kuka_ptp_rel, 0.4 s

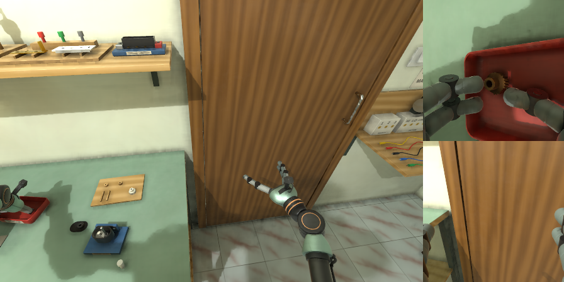R joints 6 -2 92 67 -32 19, 652 -105 154, 86 50 -7, 50 -86 4, 126, tips 0 -75 146, 12 74 147, -12 74 147. L joints 13 56 44 38 -43 56, 440 829 28, 32 51 -80, 0 -84 -54, 19, tips 0 18 130, 12 -17 130, -12 -18 131. Torso joints 726. Base. Camera 138 16 699, 77 12 -63, 16 -99 0

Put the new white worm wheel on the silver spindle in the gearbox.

R: PTP_REL {A1 0.08, A2 0.04, A3 -0.14, A4 0.08, A5 0.02, A6 -0.03}
L: PTP_REL {A1 -13.83, A2 5.55, A3 21.05, A4 -1.77, A5 -3.90, A6 16.14}
L: GRIP(19.7)
